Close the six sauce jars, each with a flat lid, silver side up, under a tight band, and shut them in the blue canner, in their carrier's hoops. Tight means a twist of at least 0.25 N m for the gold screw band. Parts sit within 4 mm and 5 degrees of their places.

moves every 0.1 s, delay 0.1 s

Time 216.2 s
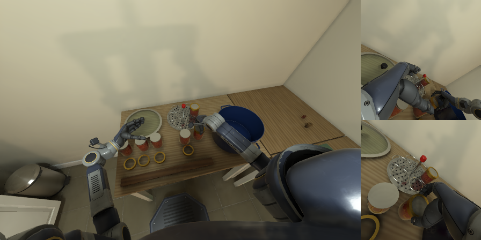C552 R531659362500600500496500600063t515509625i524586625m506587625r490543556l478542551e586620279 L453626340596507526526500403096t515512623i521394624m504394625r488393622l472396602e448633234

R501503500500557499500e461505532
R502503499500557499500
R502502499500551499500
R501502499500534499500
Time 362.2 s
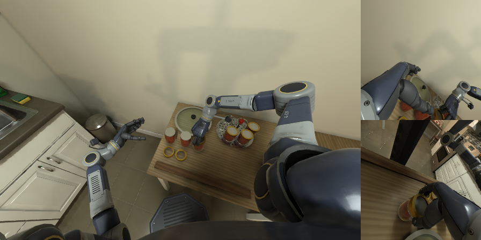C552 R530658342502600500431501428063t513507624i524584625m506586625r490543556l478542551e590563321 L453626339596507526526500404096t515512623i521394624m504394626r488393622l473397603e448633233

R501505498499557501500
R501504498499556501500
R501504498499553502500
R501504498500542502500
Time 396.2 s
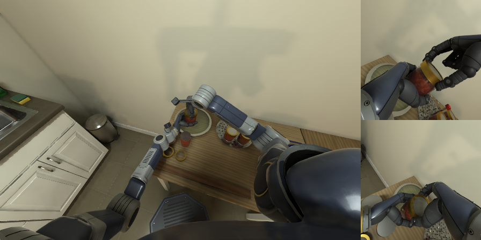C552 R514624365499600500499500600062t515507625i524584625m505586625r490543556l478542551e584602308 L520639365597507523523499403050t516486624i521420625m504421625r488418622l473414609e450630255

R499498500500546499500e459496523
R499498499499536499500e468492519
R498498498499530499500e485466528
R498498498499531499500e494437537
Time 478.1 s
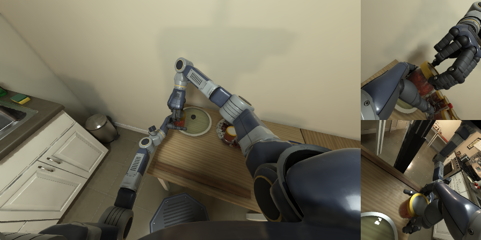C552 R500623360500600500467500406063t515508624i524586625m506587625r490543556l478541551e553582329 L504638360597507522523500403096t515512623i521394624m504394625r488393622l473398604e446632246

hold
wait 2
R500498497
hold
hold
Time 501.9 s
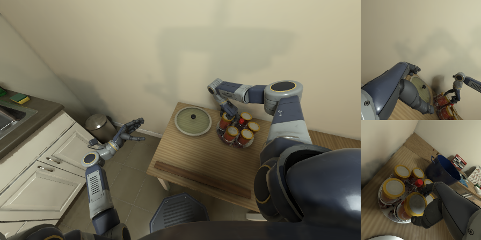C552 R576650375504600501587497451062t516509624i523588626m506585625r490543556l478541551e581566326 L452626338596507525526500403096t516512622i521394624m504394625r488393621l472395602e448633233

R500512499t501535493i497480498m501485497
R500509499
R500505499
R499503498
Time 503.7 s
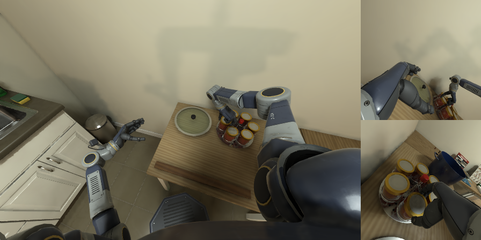C552 R576658375504600501587497451062t515509624i523588626m506585625r490543556l478541551e578571326 L452626338596507525526500403096t516512622i521394624m504394625r488393621l472395602e448633233

Re506520492
Re504524492
Re502523492 L500499498
Re501522491
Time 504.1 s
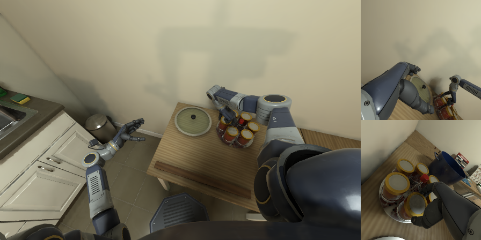C552 R576658375503600501587497451062t515509624i523588626m506585625r490543556l478542551e580578323 L452627338596507525526500403096t516512622i521394624m504394625r488393621l472395602e448633233

Re498522492
Re496522492
Re494522492
Re493521492
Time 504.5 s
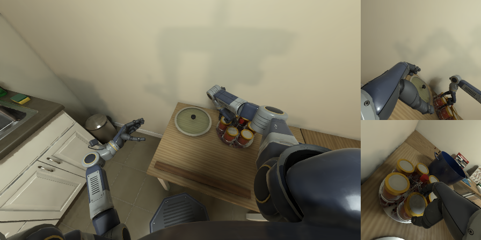C552 R576658375503600501587497451062t515509624i523588626m506585625r490543556l478542551e580588320 L452626338596507525526500403096t516512622i521394624m504394625r488393621l472395602e448633232

Re491520493
Re489519493
Rt501535492e488518493
Re487517494
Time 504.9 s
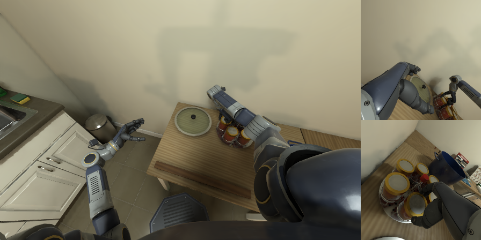C552 R576658375503600501587497451062t515509624i523588626m506585625r490543556l478541551e577597316 L452626338596507525526500403096t516512622i521394624m504394625r488393621l472395602e448633232

Re485516494
Re484514495
Re483513495
Re483512496
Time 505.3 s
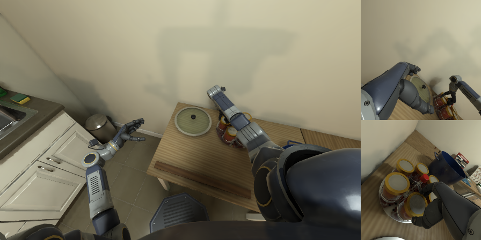C552 R576658375503600501587498451062t514509624i523588626m506585625r490543556l478542551e569606312 L452626338596507525526500403096t516512622i521394624m504394625r488393621l472395602e448633233

Re482511496
Re481509497
Re481507497
Re481506498
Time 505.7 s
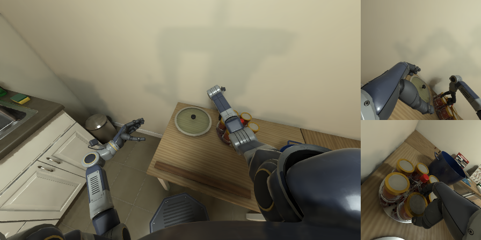C552 R576658375503600501587497451062t514509624i523588626m506585625r490543556l478541551e561610311 L452626338596507525526500403096t516512622i521394624m504394625r488393621l472395602e448633233

Re481506498
Re485503499
hold
hold
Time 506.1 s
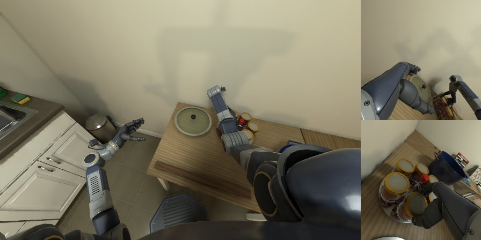C552 R576658375503600501587497451062t514509624i523588626m506585625r490543556l478541551e556612310 L453626338596507525526500403096t516512622i521394624m504394625r488393621l472395602e448633233

hold
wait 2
Rt504535493
hold
hold
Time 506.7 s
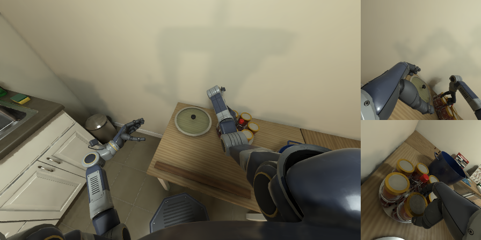C552 R576658375504600501587497451062t515509624i523588626m506585625r490543556l478541551e556612310 L452627338596507525526500403096t516512622i521394624m504394625r488393621l472395602e448633233

hold
Rt502529495i499485499m500488498
Rt500511499i499494500m500495499
Rt500499500i500501500m500501500
Rt500498500i500502500m500502500
Rt500497500i500503500m500503500
Rt500497500i500504500m500504500
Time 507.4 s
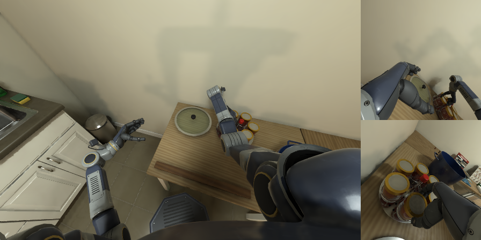C552 R576658375504600501587497451066t515507624i523589626m506586625r490543556l478542551e556612310 L453626338596507525526500403096t516512622i521394624m504394625r488393621l472395602e448633233

Rt500488499i500511500m500510500r500499502l501498502
Rt500489500i500509500m500510500r500498506l500498505
Rr500498504l501498505
Rt500498501i500499500r500497504l500499503
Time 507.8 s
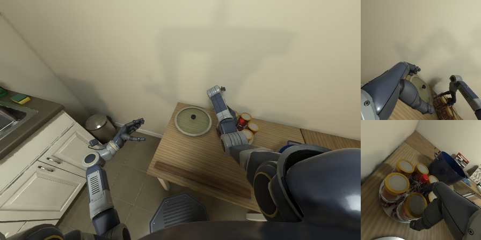C552 R576658375504600501587497451086t515497624i523600626m506595626r490542558l479540553e556612310 L453627338596507525526500403096t516512622i521394624m504394625r488393621l472395602e448633233

Rt500501500i500497500r500498503l500500502
Rr500499503l500500502
hold
R500493498r500500502l501500502
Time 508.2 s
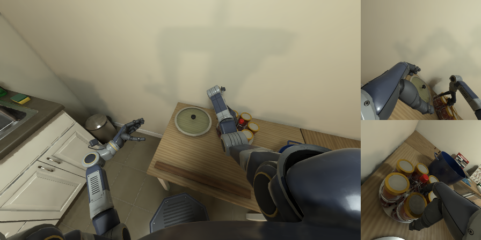C552 R576658375504600501587497451087t515495624i523598626m506598625r490539563l478539557e556612310 L453626338596507525526500403096t516512622i521394624m504394625r488393621l472395602e448633233

R501486498500499500500r500500502
R502477498500491500500
R504469497500481501500r500501501l500500501
R514467495500469501500
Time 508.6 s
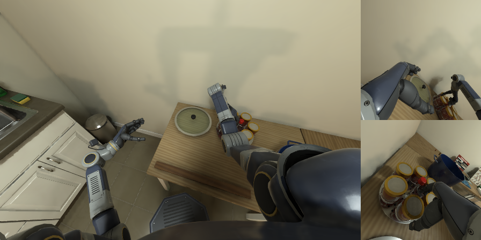C552 R577652375504600501590497456087t515495624i523597626m506598625r490539565l479539559e557613309 L453627338596507525526500403096t516512622i521394624m504394625r488393621l472395602e448633233

R525470493499458501500
R532481492498455501500
R534492492499459500500
R530499493499466500500
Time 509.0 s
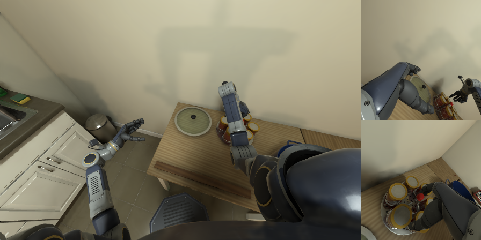C552 R586640373501600501599499512087t515495624i523597626m506598625r490540566l479539560e566620297 L453626338596507525525500403096t516512622i521394624m504394625r488393621l472395602e448633233

R523501494499474500500
R516500495500483500500
R509500496500490500500
R505500498500494500500
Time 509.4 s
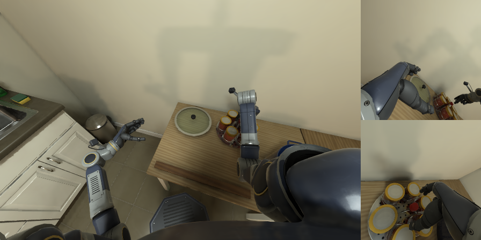C552 R597641371500600500586500551087t515495624i523597626m506598625r490540566l479539560e570624287 L452626339596507525526500403096t516512622i521394624m504394625r488393621l472395602e448633233

R502500498
hold
hold
hold
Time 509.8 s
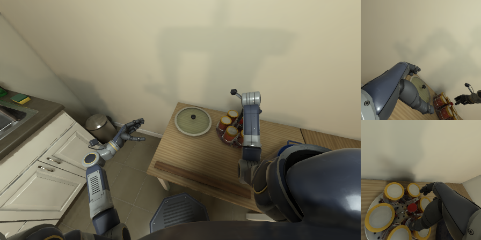C552 R598641370500600500583500555087t515495624i523597626m506598625r490540566l479539560e570625285 L452626339596507525526500403096t516512622i521394624m504394625r488393621l472395602e448633233

hold
R500500499
R500501499
hold
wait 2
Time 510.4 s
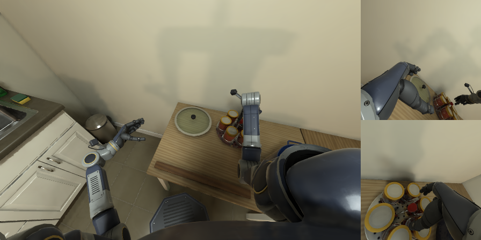C552 R598641370500600500583500555087t515495624i523597626m506598625r490540566l479539560e570625285 L452626339596507525526500403096t516512622i521394624m504394625r488393621l472395602e448633233

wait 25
R500505499t500504500i500498500m500498500
R500511499t500512500i500490500m500489500e501502495
R500517499t500513500i500489500m500488500
R500521500t500513500i500490500m500488500
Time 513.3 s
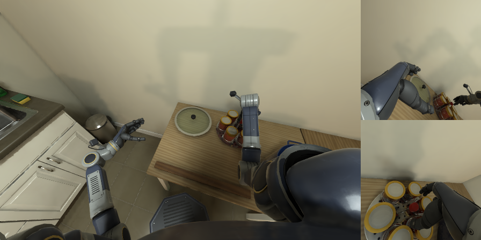C552 R599645370500600500583500555073t515503624i523591626m506591625r490540566l479539560e570625284 L452626339596507525526500403096t516512622i521394624m504394625r488393621l472395602e448633233

R499522500t500505500i500496500m500495500
R499520499t500504500i500496500m500495500
R500515499t500502500i500496500
R500511499t500499500i500501500m500499500
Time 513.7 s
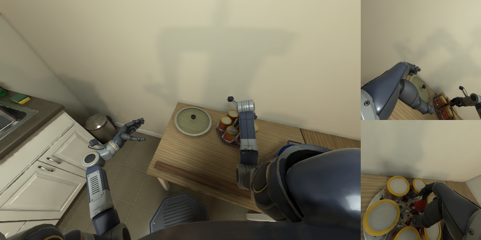C552 R598654371500600500583500555056t515512624i523583626m506582625r490540566l479539560e568627281 L452626339596507525526500403096t516512622i521394624m504394625r488393621l472395602e448633233

R500508499t500507500i500497500m500496500r500500499l500500499
R500504499t500501500i500498500m500499500r499500500l501500500
R500501499t500507499i500496499m500496499r500500499l500500499
Rt500498500i500499500m500501500r500500501l500500501
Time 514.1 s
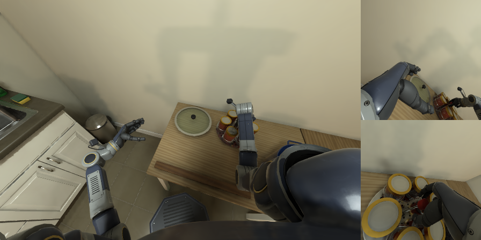C552 R598657371500600500583500555050t515515624i523581626m506580625r490540566l479539559e567627280 L452626339596507525526500403096t516512622i521394624m504394625r488393621l472395602e448633233

hold
R499499499
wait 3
Rt500505500i500495500m500495500
hold
Rt500505500i500495500m500495500
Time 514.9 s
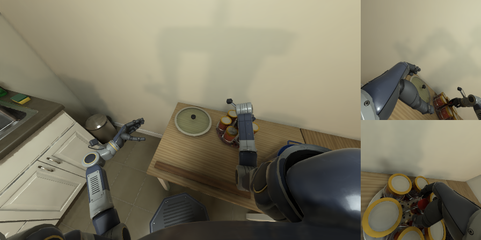C552 R598657371500600500583500555047t515516624i523578626m506578626r490540566l479539560e567627280 L452626339596507525526500403096t516512622i521394624m504394625r488393621l472395602e448633233

Rt500504500i500494500m500495500
Rt500504500i500494500m500495500
Rt500504500i500494500m500495500
Rt500504500i500494500m500495500
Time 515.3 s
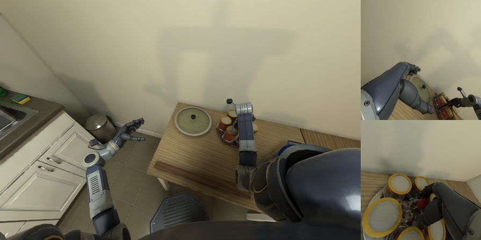C552 R598657371500600500583500555036t515520624i523571626m506572625r490540566l479539560e567627280 L452626339596507525526500403096t516512622i521394624m504394625r488393621l472395602e448633233

Rt500504500i500494500m500495500
Rt500504500i500494500m500495500
Rt500504500i500494500m500495500
Rt500504500i500494500m500495500
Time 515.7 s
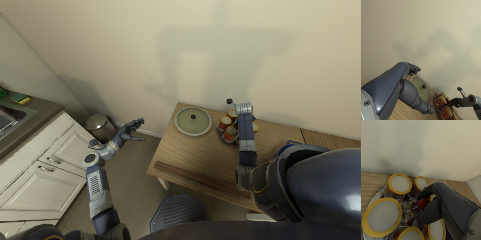C552 R598657371500600500583500555025t515525624i523564626m506566626r490540566l479539560e567627280 L452626339596507525526500403096t516512622i521394624m504394625r488393621l472395602e448633233

Rt500505500i500494500m500495500
Rt500505500i500493500m500494500
Rt500505500i500493500m500494500
Rt500505500i500497499m500494500
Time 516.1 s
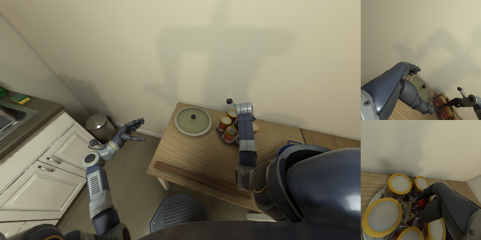C552 R598657371500600500583500555013t515530624i524557626m506560626r490540566l479539560e567627280 L452626339596507525526500403096t516512622i521394624m504394625r488393621l472395602e448633233

R500499498500499500500t499500500m500494500
Rt500504499i499495498m500498499
Rt501519493i498487496m500493495r500500498l500500498
Rt503530488i496483494m499489493r500500497l501500497
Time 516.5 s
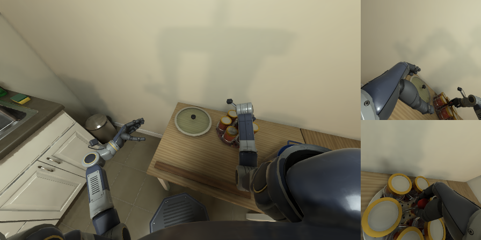C552 R599657371500600500583500556008t515531625i524555626m506554626r490540566l479539560e567627280 L452626338596507525526500403096t516512622i521394624m504394625r488393621l472395602e448633233

R499496499t503529488i495482493m499489494r500500497
R499493499t503530487i494481492m499490494r500500497l501501497
R500490499t503532485i494478490m500489494r500500497
R500487499t504536482i493476489m500488493r500500497l501500498
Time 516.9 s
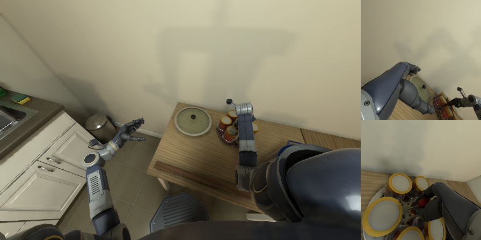C552 R598658370500600499583501556002t516535624i524555626m505550623r490540563l479539557e567627280 L452626338596507525526500403096t516512622i521394624m504394625r488393621l472395602e448633233

R499485500t504536481i491477489r500500497l500500498
R499483500i491478490m498488492l500500498
Rr500501497l500500498
hold
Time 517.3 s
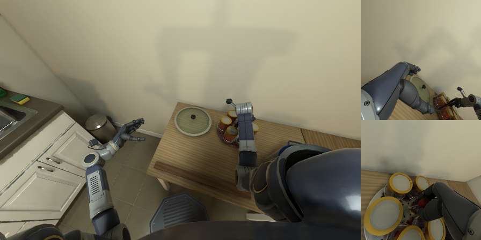C553 R597657369500600498583501556000t515537623i526554626m504547622r490540560l479540554e566627279 L452626338596507525526500403096t516512622i521394624m504394625r488393621l472395602e447633232

Rl500501498
hold
Ri492476488r499501499
hold
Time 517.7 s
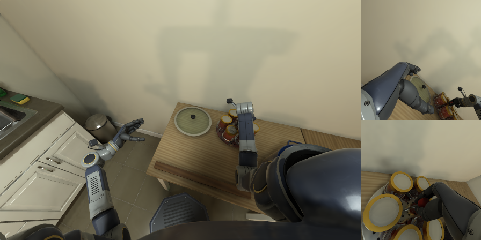C553 R598657369500600499583501556000t517537623i526556627m506548622r490541557l479541552e566627279 L452626338596507525526500403096t516512622i521394624m504394625r488393621l472395602e447633232

hold
Ri492478490r500501499l500501499
R499486499
hold
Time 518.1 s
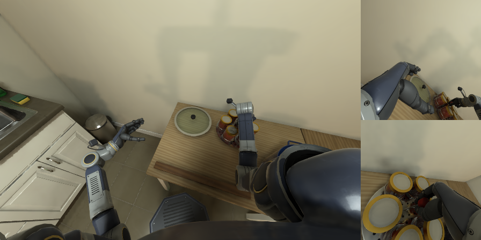C553 R598657369500600499583501556000t517537623i526554626m506548622r490542557l478541551e566627279 L452626338596507525526500403096t516512622i521394624m504394625r488393621l472395602e447633232

hold
hold
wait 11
R499484499
R499480499
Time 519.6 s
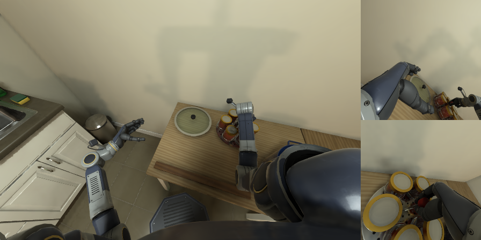C553 R598657369500600499583501556000t517537623i526555626m506548622r490542556l478542551e566627279 L452626338596507525526500403096t516512622i521394624m504394625r488393621l472395602e447633232

R499475499
R499470499
R499455499502501499500
R498449500502502499500
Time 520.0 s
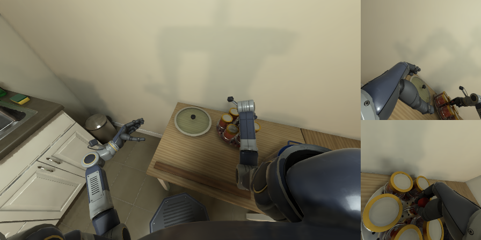C553 R598653369499600499583501556000t517537623i526555626m506549622r490542556l478542551e567627280 L452626338596507525526500403096t516512622i521394624m504394625r488393621l472395602e447633231

R498448500502503500500
R498450498501504500500e512488518
R501444497501505499500e514485521
R502439495501506500500e515483524
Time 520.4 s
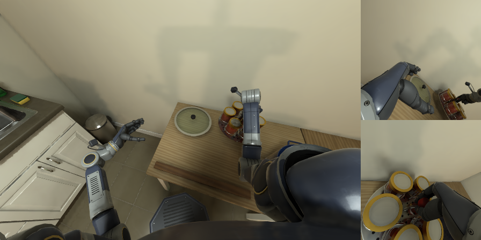C553 R598637370500600499585501552000t517537623i526555626m506549622r490542556l478542551e570623287 L452627338596507525526500403096t516512622i521394624m504394625r488393621l472395602e447633231

R506437490502506500500e515482523
R509439482501506500500e516483519
R516448472501506500500e516488509
R522458464501506499500e515495499
